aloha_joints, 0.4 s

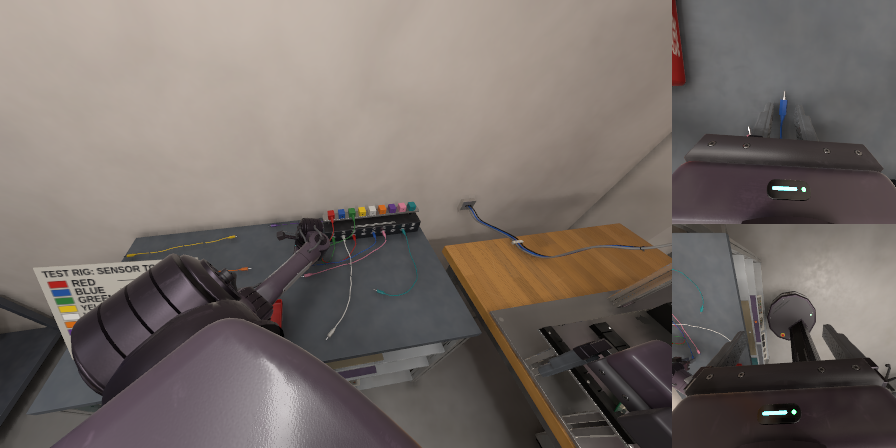R joints 147 46 -115 137 -74 39 -148, 325 -157 1238, 0 0 -100, -56 -83 0, 110. L joints 9 22 4 68 51 -93 71, 388 523 849, -26 27 -92, 73 68 -1, 30. Torso joints 870. Base. Head 42 45. Camera 115 55 1583, 52 47 -71, 67 -74 0
[0.153, 0.382, 0.072, 1.190, 0.897, -1.624, 1.239, 0.27, 2.574, 0.798, -2.016, 2.386, -1.292, 0.680, -2.590, 1.00, 0.870, 0.000, 0.000, 0.000, 0.734, 0.787]

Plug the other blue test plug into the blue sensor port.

[0.165, 0.351, 0.101, 1.151, 0.880, -1.570, 1.236, 0.27, 2.574, 0.798, -2.016, 2.386, -1.292, 0.680, -2.590, 1.00, 0.870, 0.000, 0.000, 0.000, 0.734, 0.787]
